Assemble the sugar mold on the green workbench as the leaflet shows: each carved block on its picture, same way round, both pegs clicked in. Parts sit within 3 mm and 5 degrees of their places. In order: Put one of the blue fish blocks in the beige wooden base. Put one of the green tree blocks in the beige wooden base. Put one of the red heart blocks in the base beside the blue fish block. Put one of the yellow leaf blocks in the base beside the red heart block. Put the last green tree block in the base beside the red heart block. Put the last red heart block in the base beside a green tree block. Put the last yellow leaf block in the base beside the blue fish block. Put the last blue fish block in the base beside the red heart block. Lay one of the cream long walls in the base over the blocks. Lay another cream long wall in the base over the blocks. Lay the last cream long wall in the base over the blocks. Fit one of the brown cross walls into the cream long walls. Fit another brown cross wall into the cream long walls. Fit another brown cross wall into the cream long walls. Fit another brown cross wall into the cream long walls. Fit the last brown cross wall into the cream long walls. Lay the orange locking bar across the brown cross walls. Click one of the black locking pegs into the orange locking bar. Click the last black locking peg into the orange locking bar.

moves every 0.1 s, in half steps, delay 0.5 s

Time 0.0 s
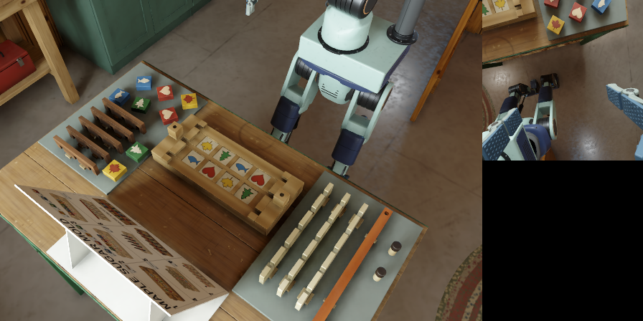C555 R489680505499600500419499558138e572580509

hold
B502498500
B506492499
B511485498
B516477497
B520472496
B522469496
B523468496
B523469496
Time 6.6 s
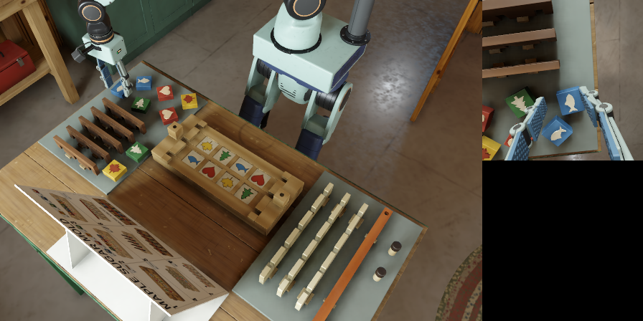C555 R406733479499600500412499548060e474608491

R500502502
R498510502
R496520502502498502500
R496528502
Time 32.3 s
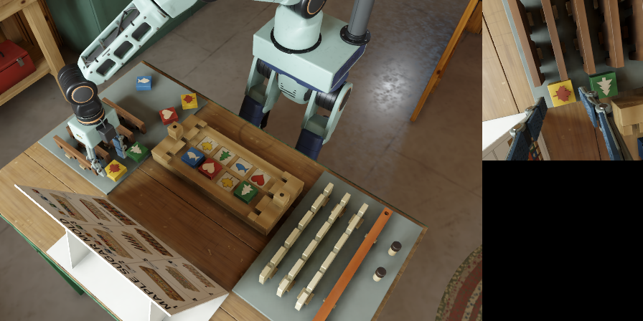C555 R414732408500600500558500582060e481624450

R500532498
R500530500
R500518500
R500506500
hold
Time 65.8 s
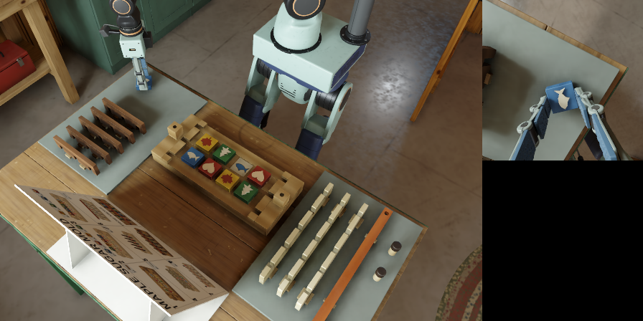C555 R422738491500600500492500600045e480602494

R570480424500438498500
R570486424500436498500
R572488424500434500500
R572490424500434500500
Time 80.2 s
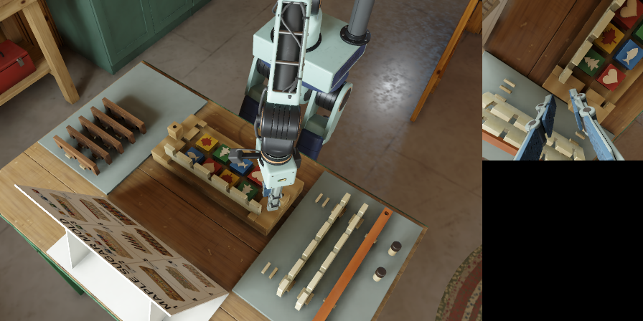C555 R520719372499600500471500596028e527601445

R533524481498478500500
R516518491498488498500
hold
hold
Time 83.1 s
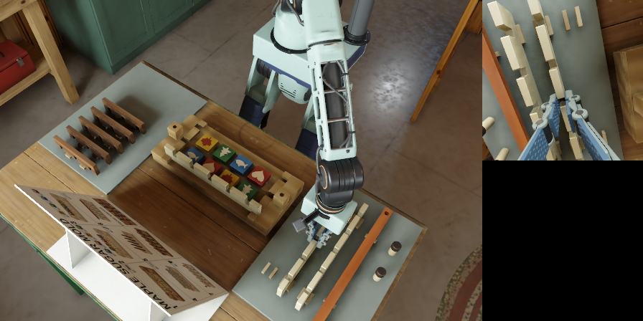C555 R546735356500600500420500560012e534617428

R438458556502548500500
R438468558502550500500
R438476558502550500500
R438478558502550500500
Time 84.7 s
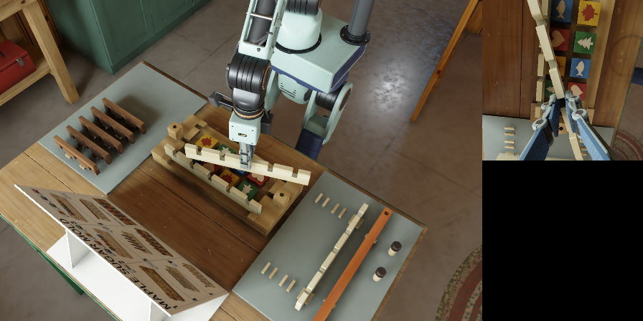C555 R502711397500600499530501595012e527589462

R498546502
R500528502
R500512500498500500500
hold
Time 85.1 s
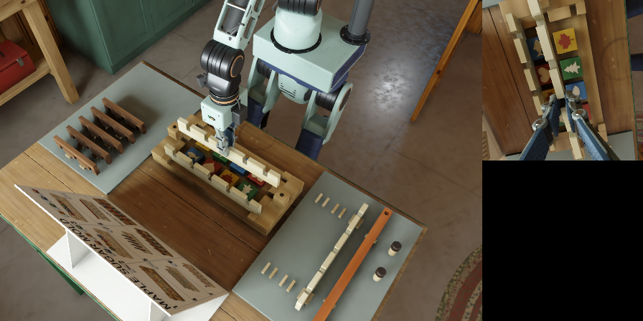C555 R490716408500600499559500581012e525588466

hold
hold
R500500500502500500500
R500504500504500502500
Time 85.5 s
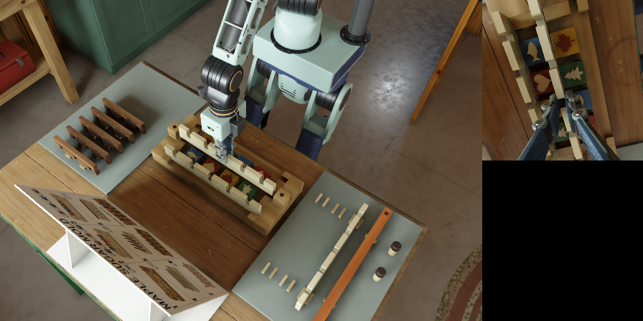C555 R490725408500600500560500580012e522591460

R500510500
R502512498502500502500
R504510498
R504510498
R502510500
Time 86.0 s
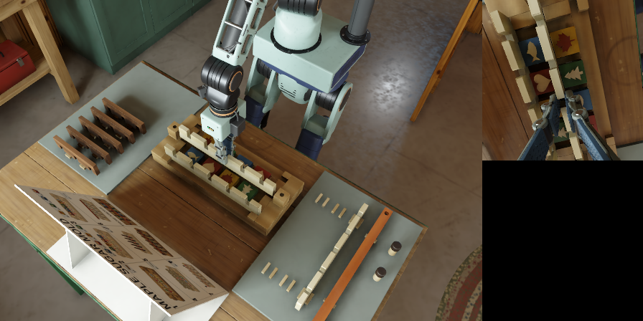C555 R490725408500600500560500580012e522592460

R500510500498500498500
R498510502496500496500
R498508502
hold
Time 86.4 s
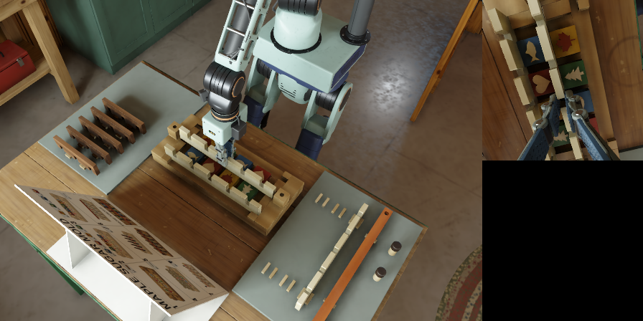C555 R490727408498600502560500580012e523593457

hold
hold
R500502500500500500516
hold
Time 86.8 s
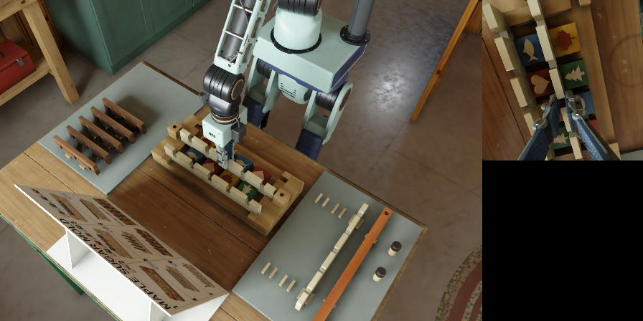C555 R490729408499600501560500580012e521594456

hold
hold
hold
hold
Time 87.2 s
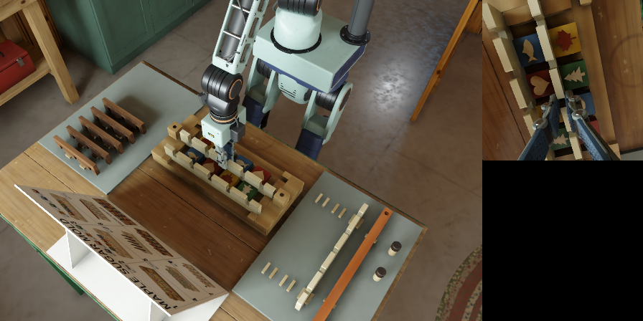C555 R490730408500600500560500580012e521594456

R500494500
R500484500
R502468498500498500500
R504454494500496500500
R523454481500486500500
R547464455500468500500e512494506
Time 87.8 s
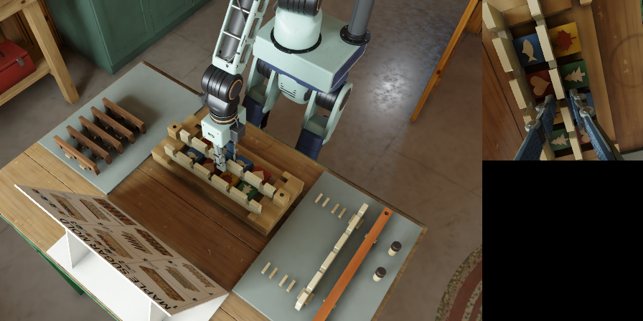C555 R490730408500600500560500580028e521594456

R568480438500454500500
R574490432500448500500
R576496432500448500500
R574498430500448500500
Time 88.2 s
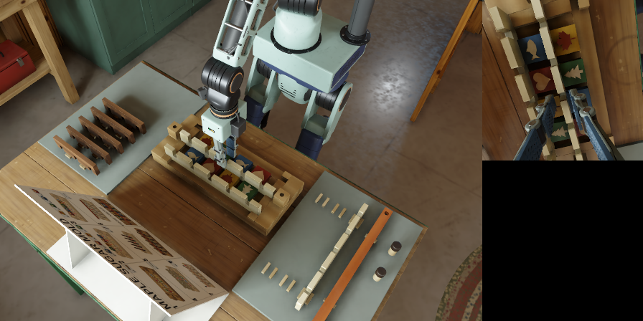C555 R490724407500600500559500581028e523591460

R574500430500448498500
R574504432498450498500
R576506430498448500500
R576506432498448500500
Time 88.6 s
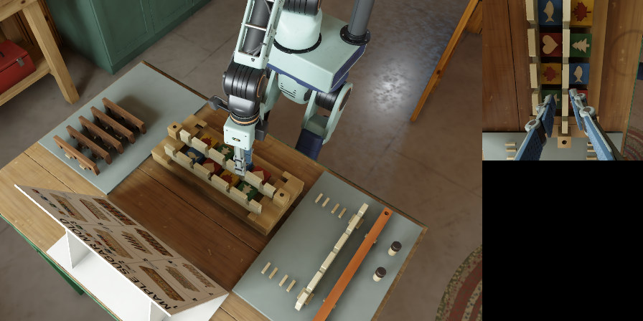C555 R501718397500600500536500593028e526591459

R574508432498450500500
R574510432500448500500
R576512430500448500500
R574516430498450498500
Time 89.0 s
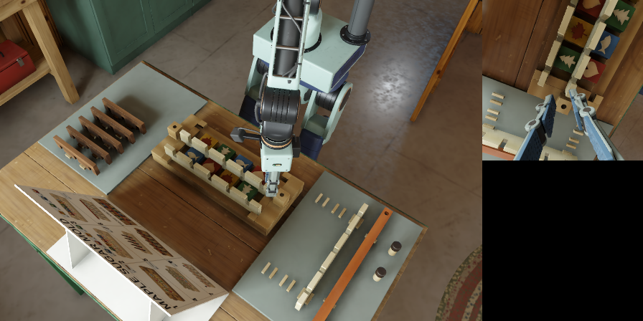C555 R520718380500600500492500600028e529596450

R570518436498452498500
R558520446498460500500
R545522459498470500500
R529522475498480500500
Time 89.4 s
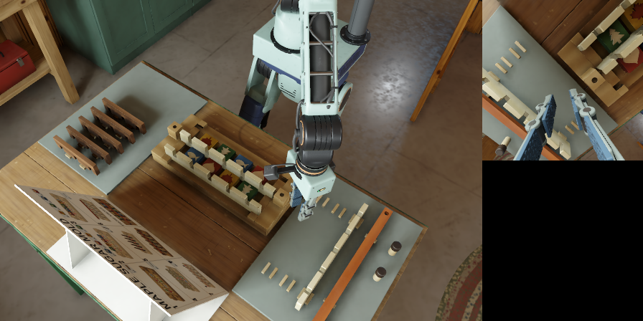C555 R535719367499600500459500591028e533604440

R514518486498490500500
R506508494498496498500
hold
hold
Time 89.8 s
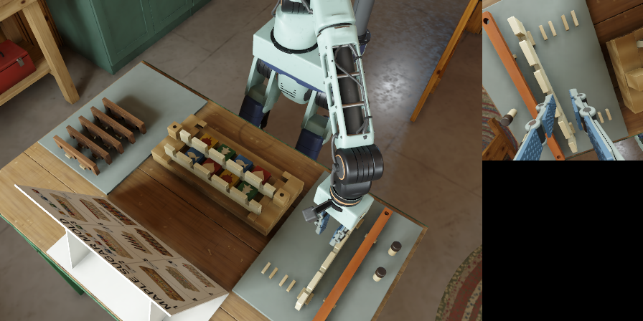C555 R550723353499600500429499570028e537615429

hold
R500510500
R498520500
R498530500
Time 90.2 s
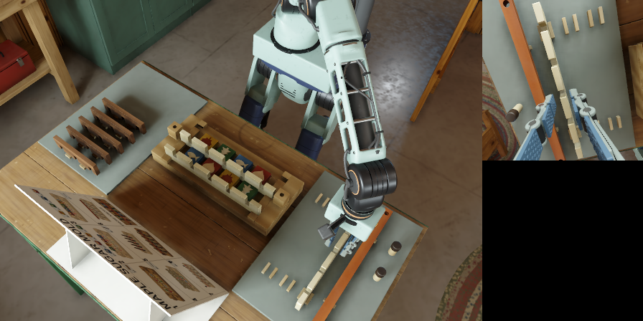C555 R556727348499600500420500560028e539620426

R500534500
R502530500
R500522502
R500512500
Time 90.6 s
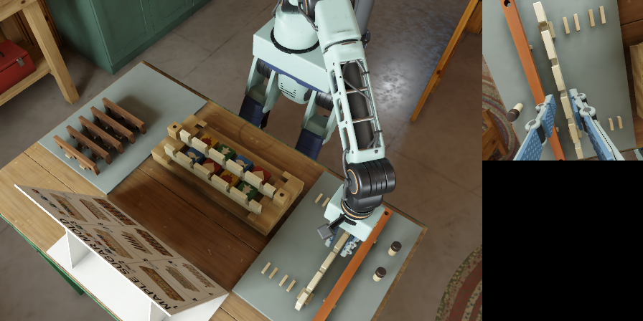C555 R556728348500600499420500560028e539620426

hold
hold
hold
hold
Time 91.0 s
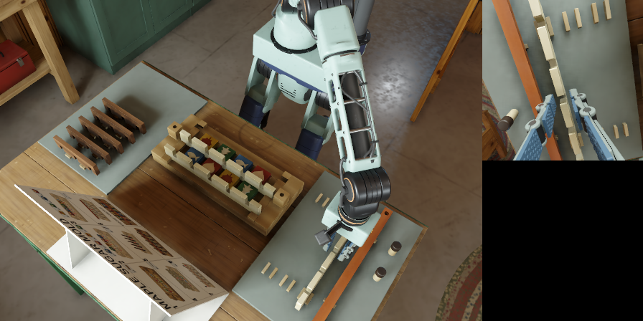C555 R556734348500600500420500560028e539623424

R500500500500500500479
hold
hold
hold
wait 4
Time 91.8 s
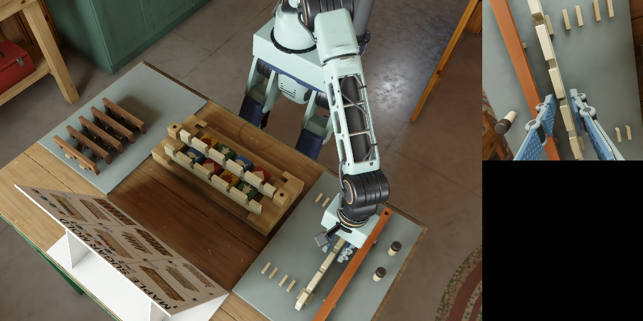C555 R556736348500600499420500560028e539624424

R500498500
R500488500
R498474502500502500500
R494456508500506500500
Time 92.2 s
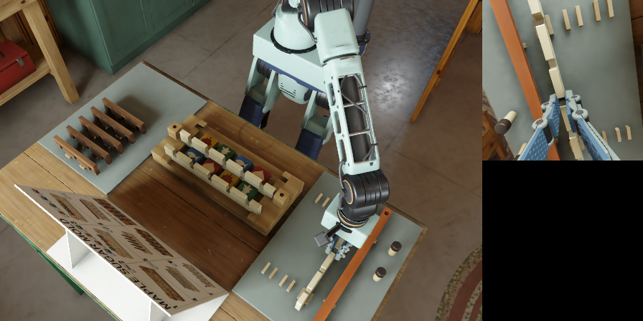C555 R556736348500600499420500560012e539624424

R485444518500510500500
R469440539500524500500
R452444561500538500500
R442452576502546500500
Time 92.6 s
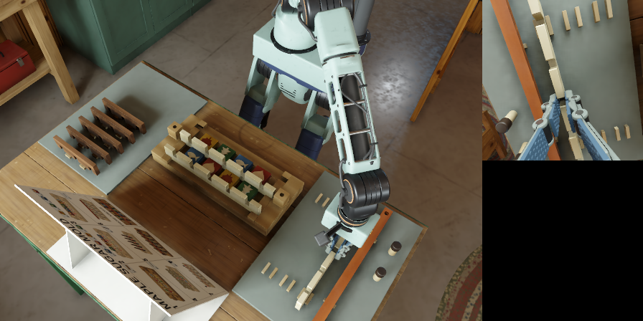C555 R556734348500600500420500560012e539623424

R435462582502552500500e478436565
R433470584502554500500
R431474586502554500500
R433480584502552500500
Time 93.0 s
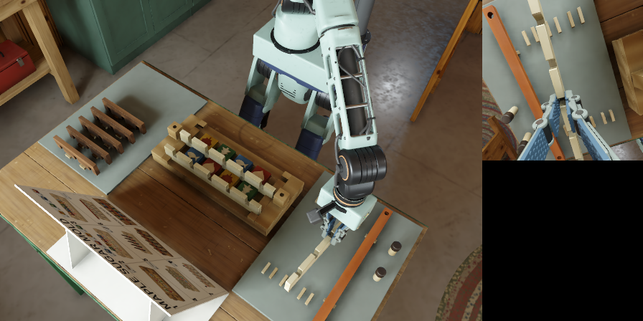C555 R551723354500600499429501571012e537614430

R433484584502554500500
R431488586502554500500
R433494586502552500500
R433500586502554500500
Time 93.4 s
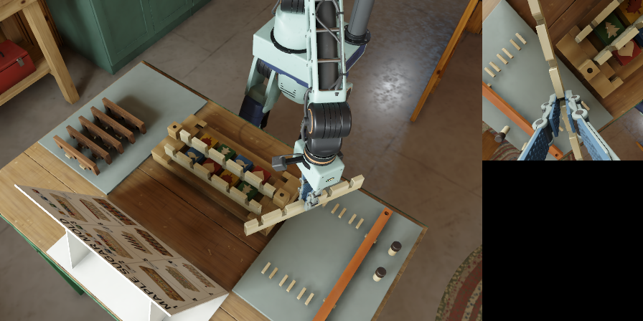C555 R537715372500600498461502592012e533599446

R433506586504554500500
R433514584502552500500
R435524580502550502500
R448534566502542502500
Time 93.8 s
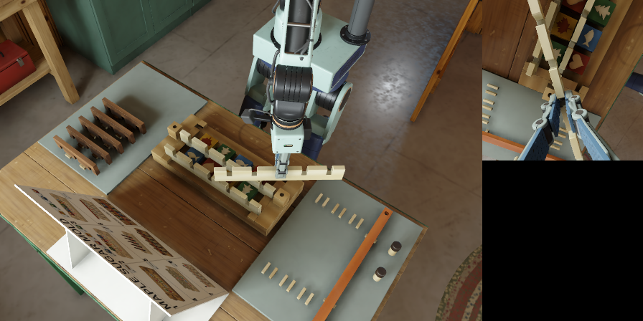C555 R523712389500600498497502600012e531590460

R460542549502530500500
R475544529502518500500
R490536514500510502500
R498518506
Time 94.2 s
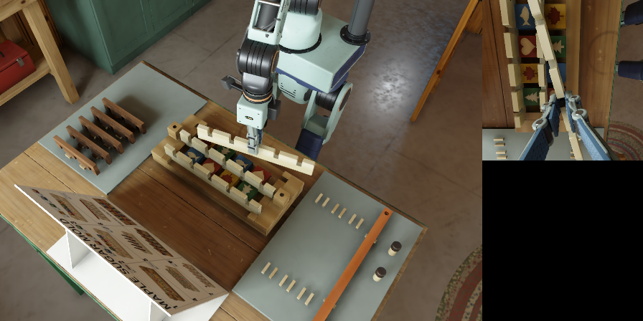C555 R507714410500600499542501591012e530585471

R500506502
hold
hold
hold
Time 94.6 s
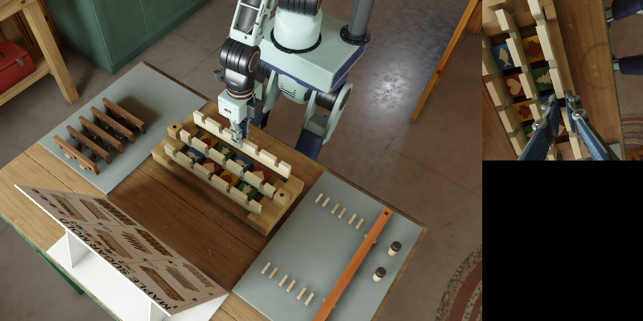C555 R499723419500600500559500580012e527586470

R500500500502498500500
R500504500504498502500
R500508498
R500510498502500502500
R500512500
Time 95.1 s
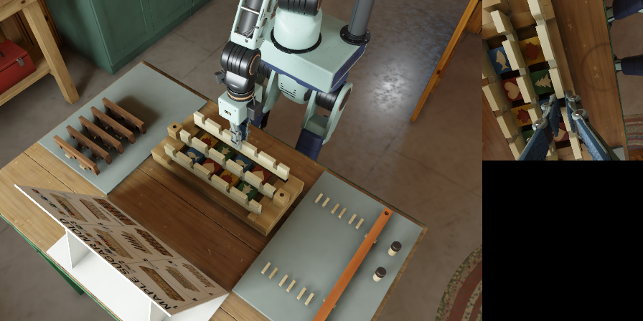C555 R499725420499600500560501580012e526587468

R502512498
R502510498498500500500
R500508500498500498500
R500508502498500496500
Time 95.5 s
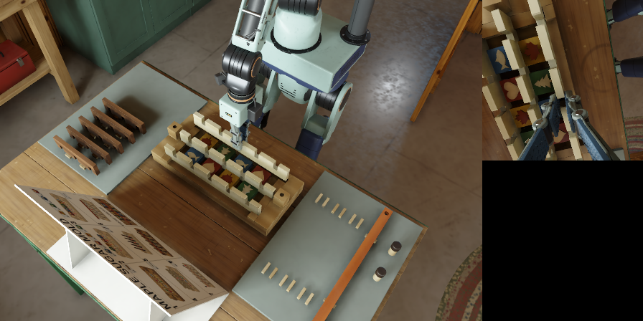C555 R499725420498600501559500581012e526587467

R498508502
R498510502498500498500
hold
hold
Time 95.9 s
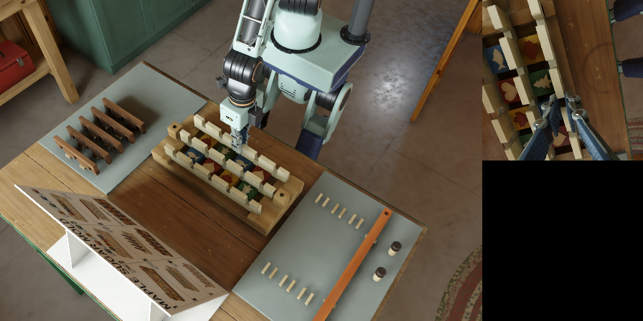C555 R499728419498600502559500580012e526588465

R500502500
R502496500
R502500502498500498500
R500504502498500496500
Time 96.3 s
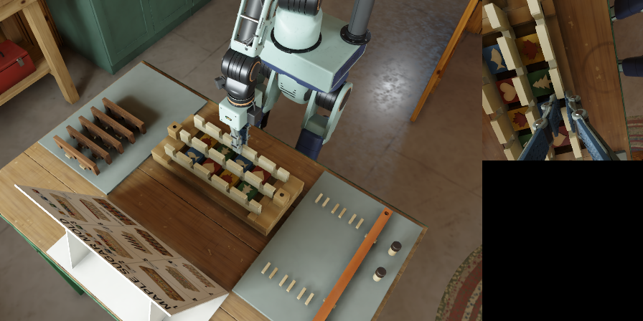C555 R499729419499600500559500581012e525588465

R498508502498500496500
R498506500498500498500
R500504502
R500502502
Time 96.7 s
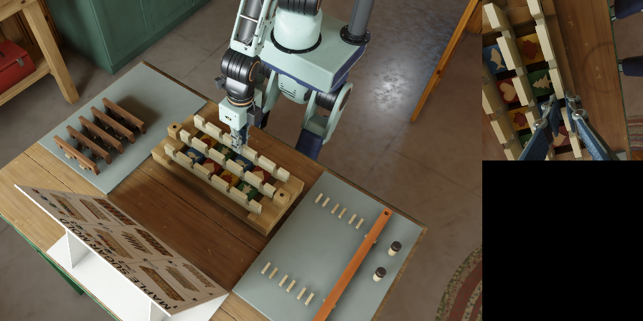C555 R499728419500600500559500581011e525588465

hold
hold
R500500500500500500514
hold
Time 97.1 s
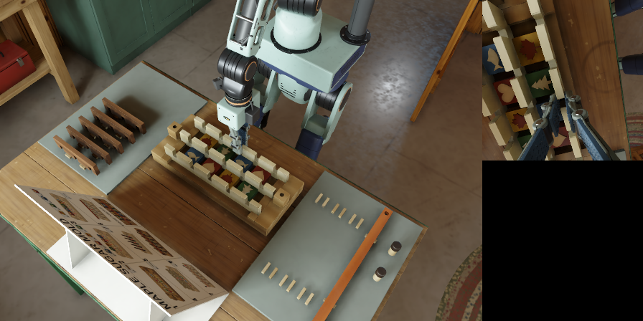C555 R499730420502600499559500580012e523588465

hold
hold
R500496500
R500486500
R498470500
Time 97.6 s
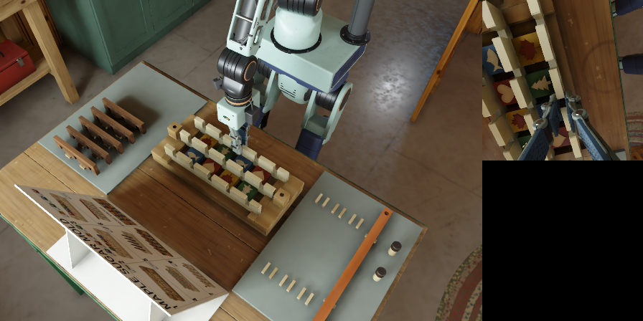C555 R499730420502600498560500580013e523588465

R494454502
R474452509
R441464522
R417480531
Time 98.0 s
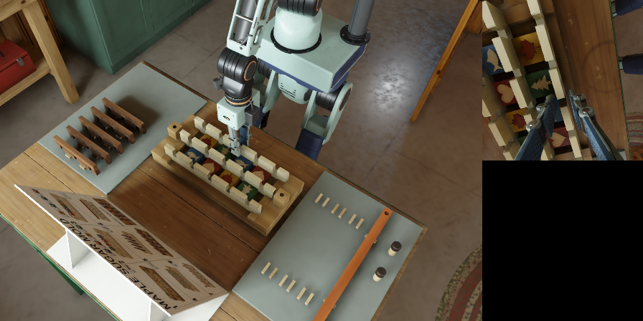C555 R499730420502600498560500580026e523588466

R407490535502500500500
R407496535
R409498535
R407500537
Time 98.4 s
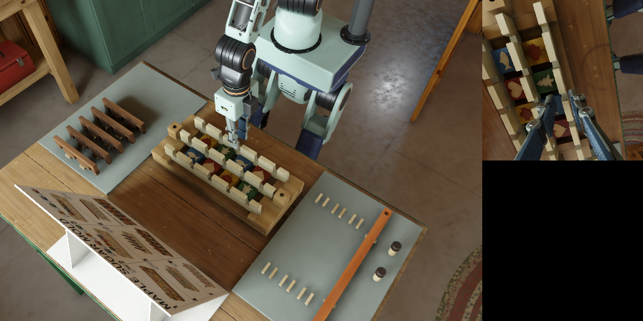C555 R497721421502600498560501580026e525585472

R409502535500500502500
R407506535
R407506535
R407508535
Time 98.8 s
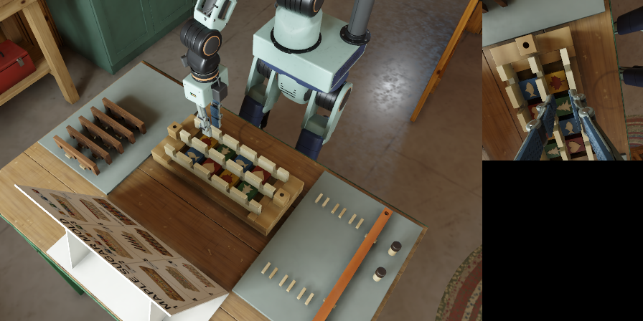C555 R477718428502600498560500580026e519586473

R407510535502500504500
R407514537
R409516537
R415518533e444532506
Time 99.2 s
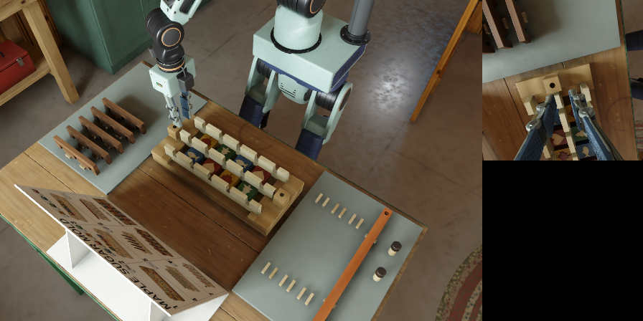C555 R457718436502600499560500580026e510589472

R429520528
R447520520
R464522513
R482518505
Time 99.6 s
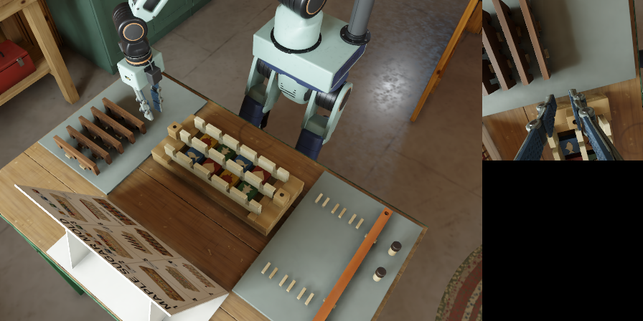C555 R437721444501600500559500580026e498595471

R494508502
hold
hold
hold
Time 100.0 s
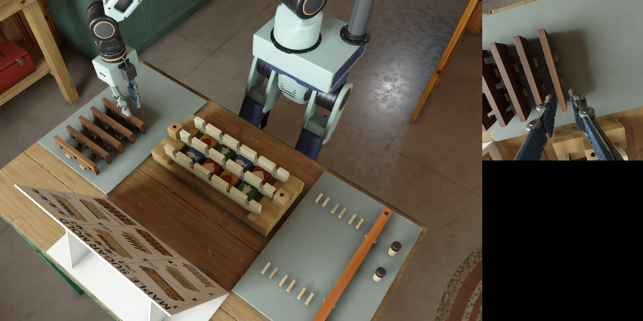C555 R421725450501600500560500580026e487602471

R500508498500500502500
R498518498
R498528498
R498532498
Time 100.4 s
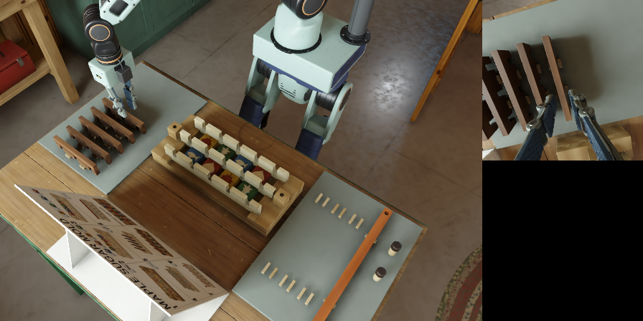C555 R418727451500600500560500580026e485604471

R500528500
R502520500
R500512500
hold
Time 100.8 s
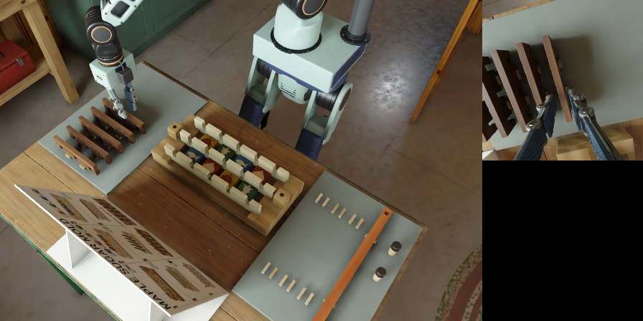C555 R418728451499600500560501580026e484605471

hold
hold
R500500500500502500481
hold
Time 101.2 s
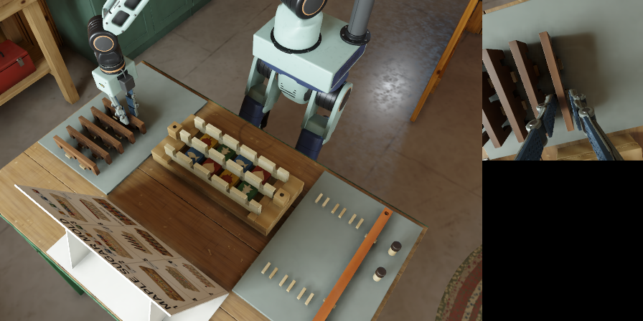C555 R418735450500600500560500580026e482608469

R500500500500500500500
hold
hold
hold
R500494500500500500495
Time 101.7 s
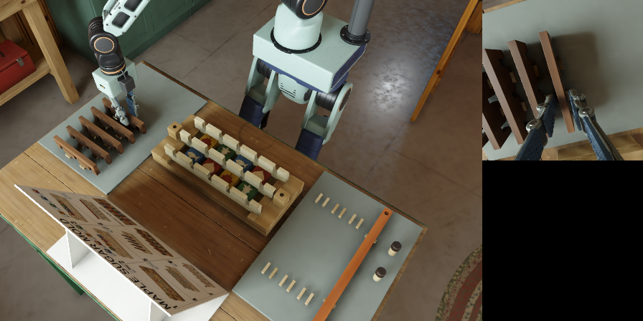C555 R418735450499600500560501580023e482608469

R500482500
R502464500
R504448498500498500500
R518438489500492500500
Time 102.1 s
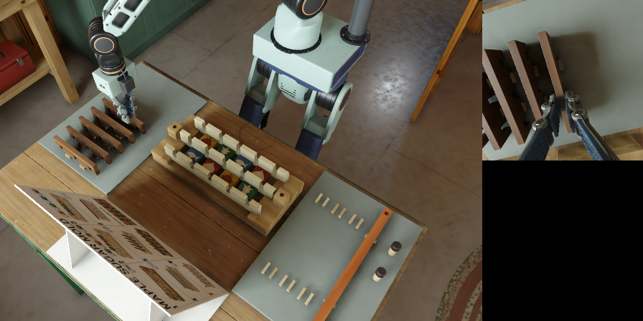C555 R418735450499600500560501580011e482608469

R543434475500480500500
R567440462500470500500
R583454455500462498500
R590468451502460498500
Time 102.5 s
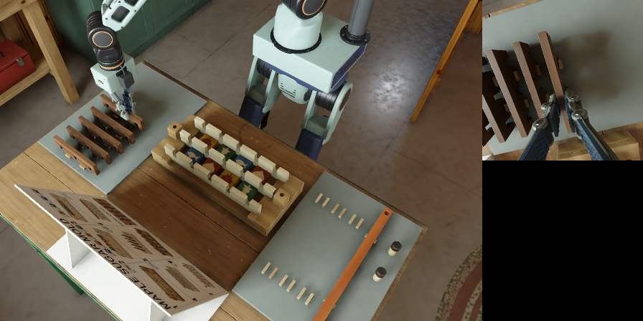C555 R418730450499600500560501580011e483606470

R590476449502460498500
R594482447500458498500
R594486447500456498500
R592490449500458500500
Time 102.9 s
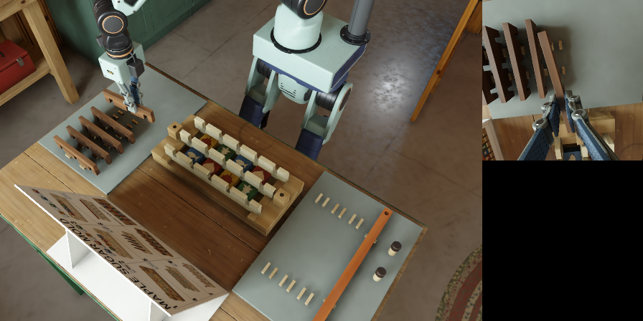C555 R429717444499600499545502589011e494597473

R594492447500458500500
R594494449500458498500
R592496449500458498500
R592498449500458498500
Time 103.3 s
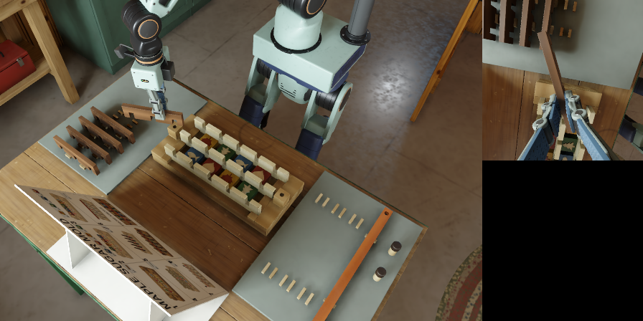C555 R449712433499600499515501599011e506590474

R594500447500458498500
R594504447500456500500
R592506447500456500500
R592508449500458498500
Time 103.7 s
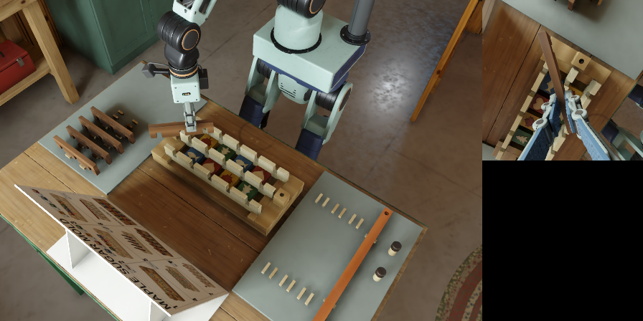C555 R467710423499600499486500599011e515587475

R594510447500458498500
R584514453498462500500
R571516458498468500500
R557518468500474498500
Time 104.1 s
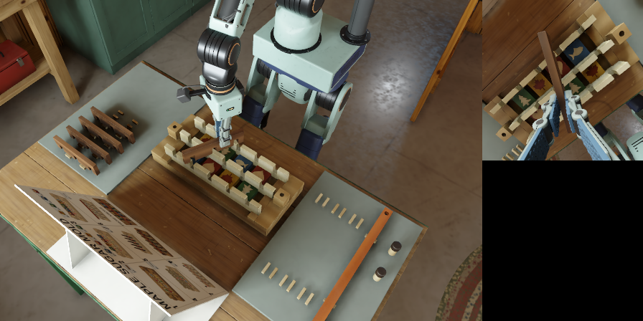C555 R491711410499600500451500587011e521586473

R539520479500482498500
R520516489498490500500
R508506496
hold
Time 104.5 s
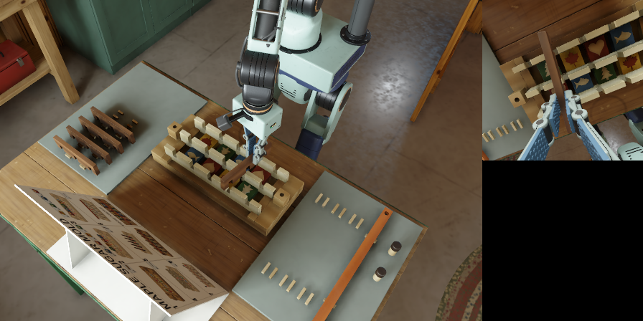C555 R510713399499600500427499569011e524588467

hold
hold
R500506500500500498500
R500514500498500496500
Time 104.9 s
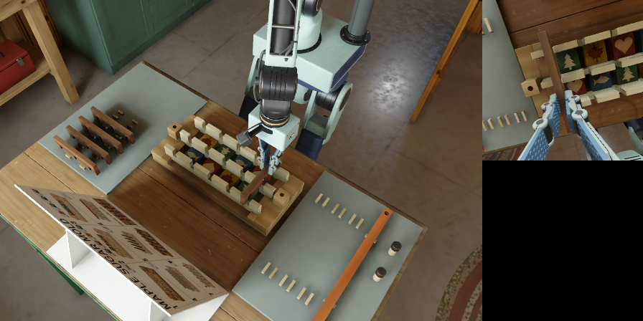C555 R517717395499600499420500560011e524590462

R500520500
R500520502
R500522502
R500524500
R500524500
